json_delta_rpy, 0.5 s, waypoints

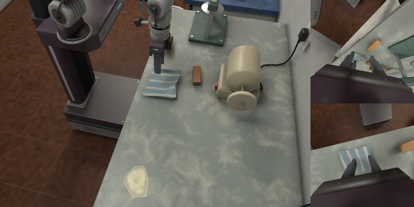R 444 -272 75, 0 0 -100, 0 100 0, 43. L 353 -52 165, 29 -46 -84, 85 53 0, 56. Camera 597 -946 772, -14 57 -81, 97 24 0

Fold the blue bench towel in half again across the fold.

{"right": {"position": {"x": -38.5, "y": 7.5, "z": 53.4}, "rotation": {"roll": 0.3, "pitch": 0.3, "yaw": 0.0}, "grip": 0.55}, "left": {"position": {"x": -0.7, "y": 0.3, "z": 0.3}}}
